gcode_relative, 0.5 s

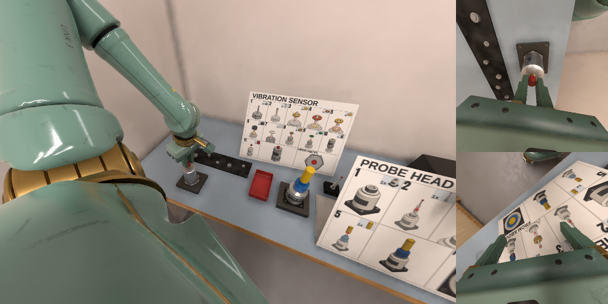R 548 -226 250, 0 0 -100, -5 100 0, 110. L 248 430 128, -3 17 -98, -99 -17 0, 17. Base. Head 48 45. Camera 111 60 546, 47 53 -71, 74 -67 0

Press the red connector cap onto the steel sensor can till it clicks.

T2 G91 G1 X-0.5 Y1.5 Z-1.0 A0.0 B0.0 C0.0 S9.6
